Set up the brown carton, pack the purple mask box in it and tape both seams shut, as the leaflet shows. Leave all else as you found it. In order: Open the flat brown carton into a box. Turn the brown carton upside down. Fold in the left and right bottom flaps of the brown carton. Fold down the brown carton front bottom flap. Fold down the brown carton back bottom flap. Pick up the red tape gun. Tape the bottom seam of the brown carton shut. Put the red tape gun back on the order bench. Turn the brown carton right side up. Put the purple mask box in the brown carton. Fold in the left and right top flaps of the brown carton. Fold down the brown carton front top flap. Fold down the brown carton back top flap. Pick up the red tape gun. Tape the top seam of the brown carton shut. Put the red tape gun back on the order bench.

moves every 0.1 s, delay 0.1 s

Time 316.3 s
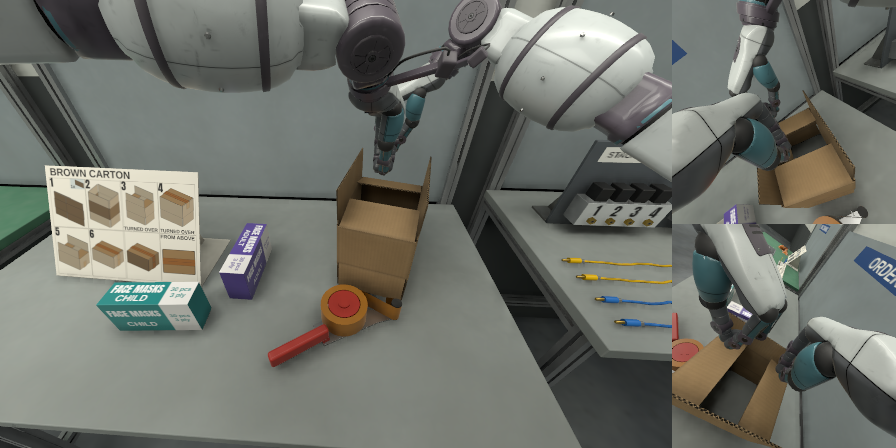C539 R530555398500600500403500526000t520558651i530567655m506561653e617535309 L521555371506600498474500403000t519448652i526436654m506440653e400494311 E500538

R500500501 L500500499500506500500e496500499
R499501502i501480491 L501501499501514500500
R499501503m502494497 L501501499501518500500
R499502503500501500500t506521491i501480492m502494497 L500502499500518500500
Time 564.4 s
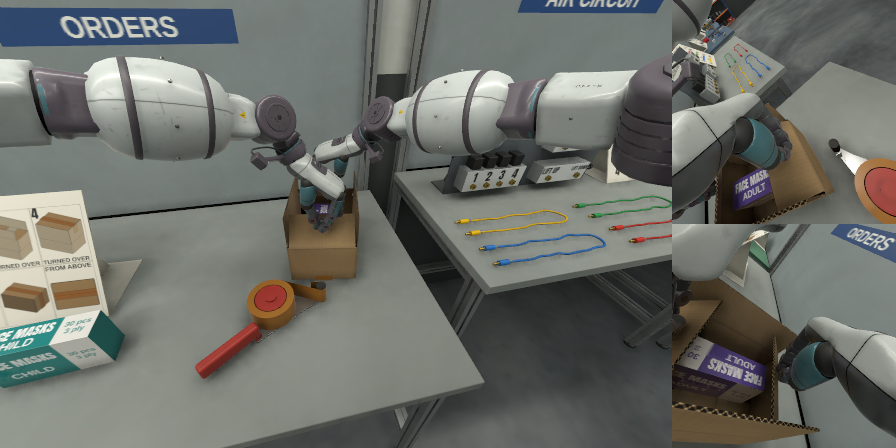C539 R489593418487597522404482522000t521556652i530567654m506562653e591517320 L486594373489599500401489500000t521447652i529436654m507440652e382512308 E500538

R499514492t503520491i498485493m500495497 L500513508e505504504
R500514494t503522490i498484493m500494497 L500513507
R500513496t504525488i499483492m500493496 L500512505
R500514498t505525489 L500512504
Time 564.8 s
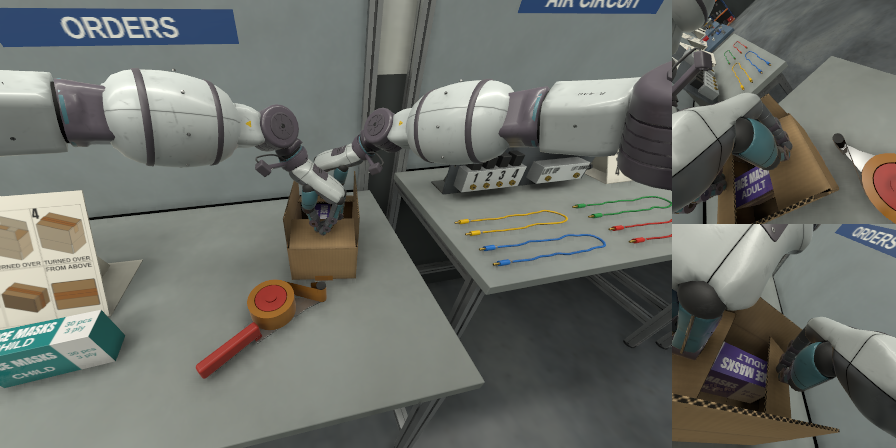C539 R489598415487597522404482522000t520556652i529567654m506561653e593518320 L486599376489599500401489500000t521447652i529436654m507440652e384514310 E500538

R499511499m501494497 L499510503
R500508499t504524489m501494497 L499508502
Rt504523489i497484493 L499506501
hold
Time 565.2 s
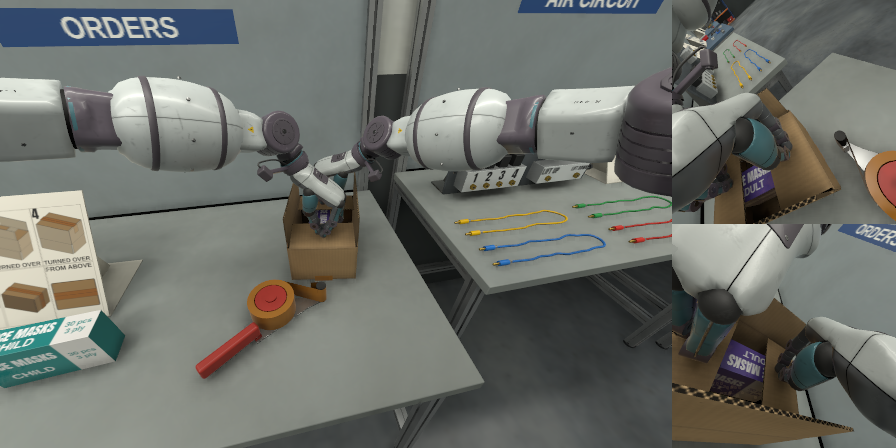C539 R489602414487597521404482521000t521557652i532566654m506561653e593520320 L486602377489599500401489500000t520447652i529437654m507440652e384516311 E500538

hold
hold
hold
hold
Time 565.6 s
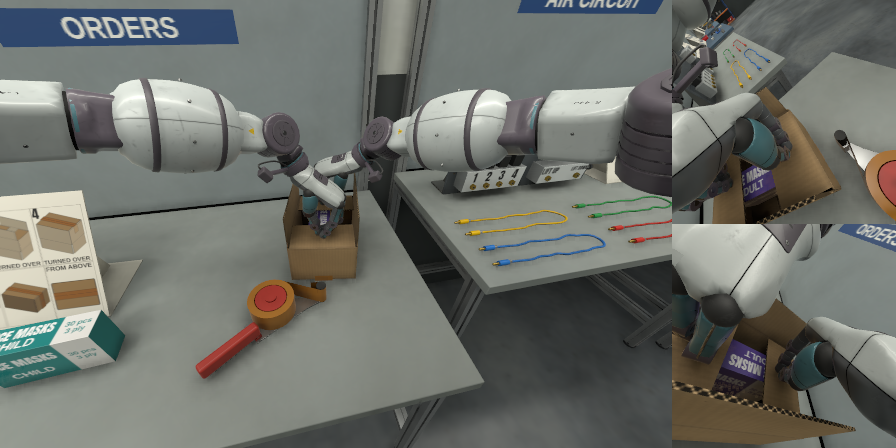C539 R489602414487597521404482521000t521557652i532566654m506561653e593520320 L486603377489599500401489500000t520447652i529437654m507440652e384516311 E500538

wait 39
R500501502 L499501500
R500499502 L499498499
R500495503 L499492498
R500490503 L500486496
R500487505 L500482492
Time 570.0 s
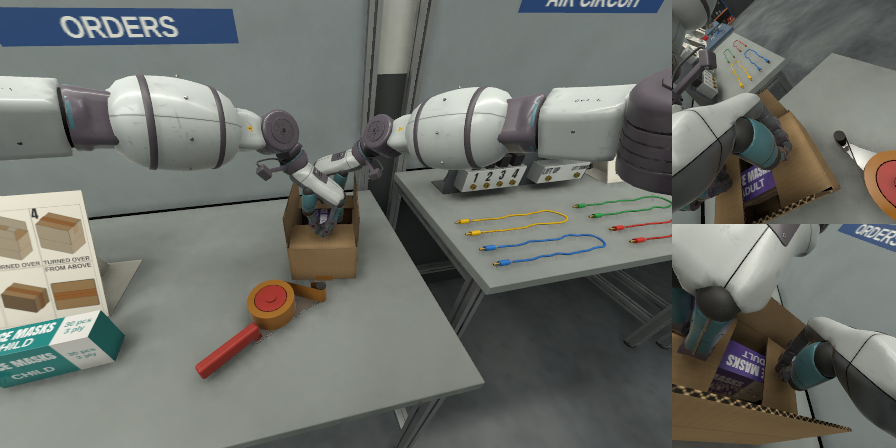C539 R489600414487597521404482521000t521557652i532566654m506561653e593520320 L486600376489599500401489500000t520447652i529436654m507440652e384515310 E500538

R500485507 L500480488
R500484510 L499475489
R501482513 L500471492t504476489i499518492m500505497
R502479511500499502500 L500465499t503490495i500505497m499494500
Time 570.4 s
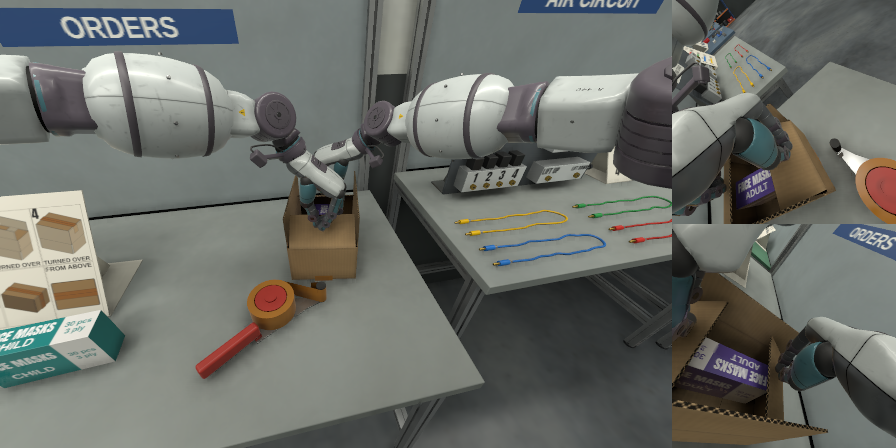C539 R489594418487597521404483521000t521557652i532567654m506561653e592518320 L486591372489599501401489500000t520447652i529436654m506440652e382511307 E500538

R505477506500497503500 L500463505499500499500t502518501i501482501m499476503
R508476501500496504500 L500463508500499497500t503531502i502464501m499462503
R510476498500496505500 L500467508501499495500t501538503i502465501m500470502
R511477495499496506500 L499471507502499493500t500526501e491496493
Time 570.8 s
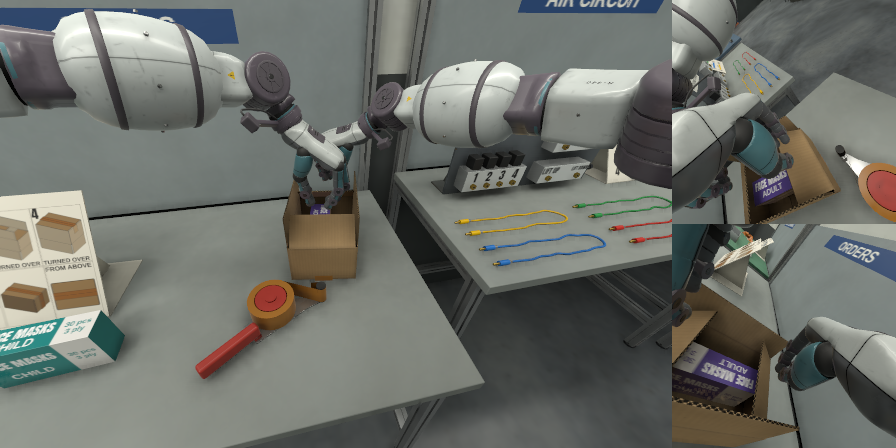C539 R491584420482596520404478517000t521557652i532567654m506561653e593518320 L486576374492600501400492500036t522468653i528411656m505411655e381505305 E500538

R512479494499496507500 L498475506502498491500i501492499m501491499
R513482495499496507500 L498477506502497489500
R515487495499496507500 L497482506503497488500
R516490495499496508500 L497484506503497486500
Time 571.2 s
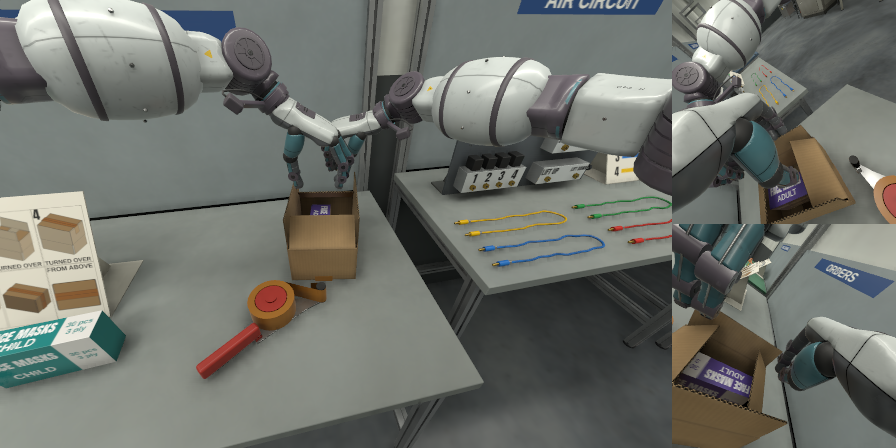C539 R496576417472594518406469512000t521557652i532567654m506561653e600521317 L486565377506600504400506496068t522486654i530397655m506398654e376506302 E500538

R517492495499496509500 L496487505503497485500
R517496495499496509500 L496490503504496483500
R517498496500497509500 L496493502505495483500
R517501496499497509500 L496495502505495482500
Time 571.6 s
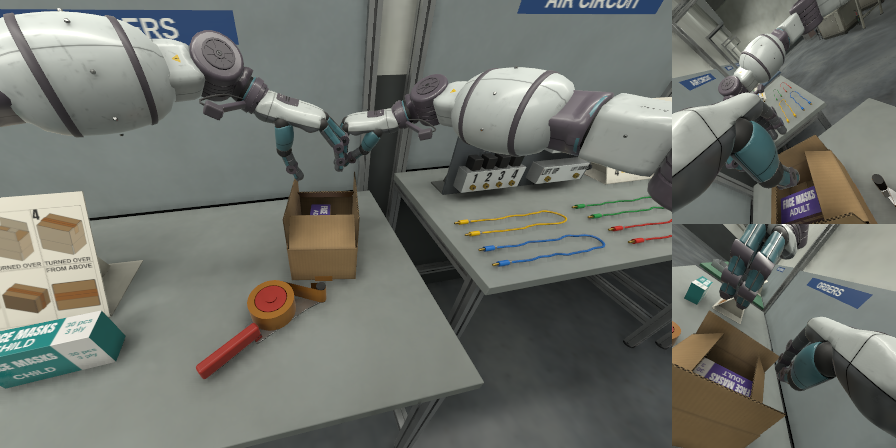C539 R502573415459590516410458507000t521557652i532567654m506561653e607527314 L486560379527596511404528492069t522487654i530397655m506397654e367514297 E500538

R517502496499497509500 L496496502504495481500
R517504496499497509500 L496500502504495481500
R516506495499498510500 L497502502505494481500
R515507494499498510500 L498504501505493482500
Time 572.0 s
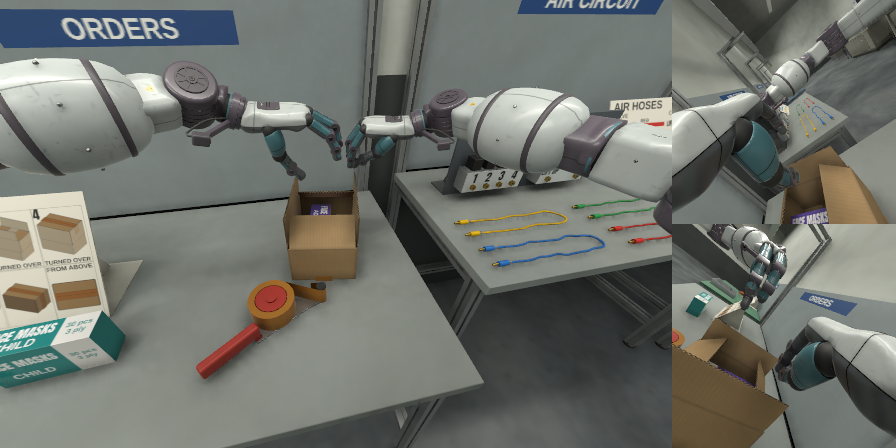C539 R508573413449585514415448504000t521557652i532567654m506561653e613536312 L485558380547586519414549488069t522487654i530397655m506397654e358527291 E500538

R515507493499498510500 L497505500504493482500
R513507492499497509500 L497506500504493482500
R512508492499497509500 L497508500504493482500
R510507491499498510500 L498508501504493483500
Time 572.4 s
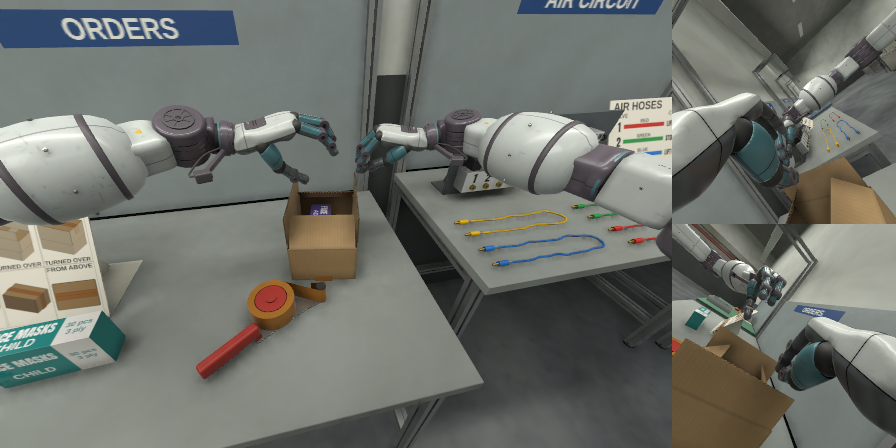C539 R515575410436576511424435502000t521557652i532567654m506561653e618545308 L484559381566568531433572484069t522487654i530397655m506397654e351545284 E500538

R509507490498498510500 L499509501504492485500e499553486
R507507490498497509500e506516494 L500509500503491486500
R505507489499497509500 L500508500502491487500
R503506489499498509500 L499507501502491488500
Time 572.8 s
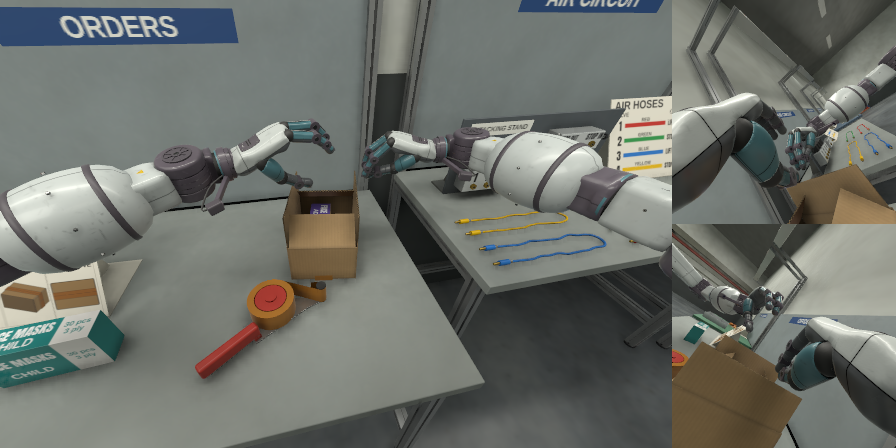C539 R518577405426567507433426501000t521557652i532567654m506561653e621552305 L484560381574552542451585481069t522487654i530397655m506397654e350564278 E500538

R503507488499498509500 L499507501502491490500t500501500i500499500m500499500
R502508489499497509500 L500507501500491492500t500505500i500496500m500495500
R501509490499498510500 L500505502499491494500t500508500i500492500m500492500
R499509492499498510500 L501504502498491496500t500511500i500490500m500490500
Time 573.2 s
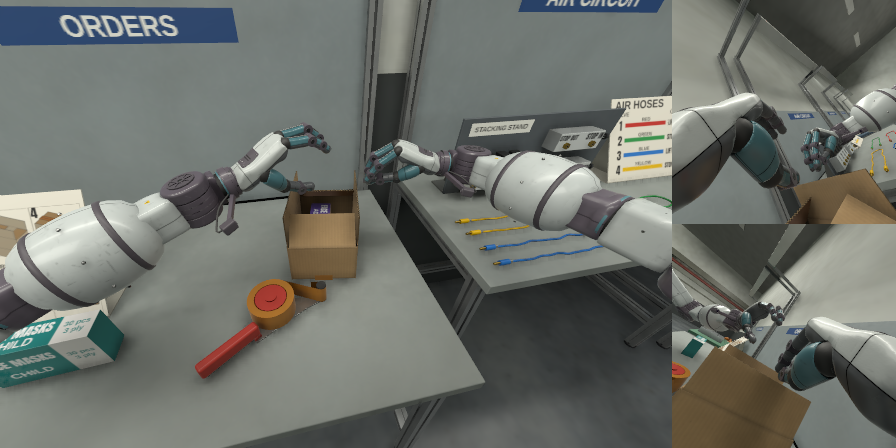C539 R519579401419558505442419500000t521557652i532567654m506561653e623560302 L483562382575543551464590477071t522488654i530396655m506396654e353582273 E500538

R499511493499498509500 L501503502497490498500t500511500i500489500m500489500
R498512494499499509500 L501501502496490500500t500511500i500489500m500489500
R497512494499499509500 L501501503495490502500t500511499m500489500
R497513496500499508500 L501499503494491504500t500511499i500491500m500489500
